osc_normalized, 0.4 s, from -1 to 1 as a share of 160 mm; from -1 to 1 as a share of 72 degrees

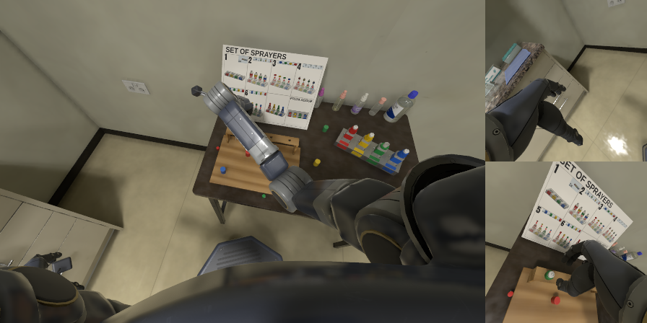R 585 -99 159, -1 0 -100, 77 -64 -1, 35, tips 15 22 124, 24 72 125, 7 72 125, -10 40 66, -21 39 60. L 180 431 164, 0 0 -100, -77 -64 0, 96, tips 15 12 123, 21 -106 124, 4 -106 125, -13 -107 122, -28 -104 102. Base. Camera 96 -13 744, 46 -10 -88, -21 -98 0

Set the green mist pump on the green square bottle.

[0.013, 0.052, -0.093, -0.005, -0.004, 0.015, 0.26, 0.000, 0.000, 0.000, 0.000, 0.000, 0.000, 0.000, 0.000, 0.000, 0.000, 0.000, 0.000, 0.000, 0.000, 0.000, 0.000, 0.000, 0.000, 0.000, 0.000, 0.000, -1.00, 0.000, 0.000, 0.000, 0.000, 0.000, 0.000, 0.000, 0.000, 0.000, 0.000, 0.000, 0.000, 0.000, 0.000, 0.000, 0.000, 0.000, 0.000]
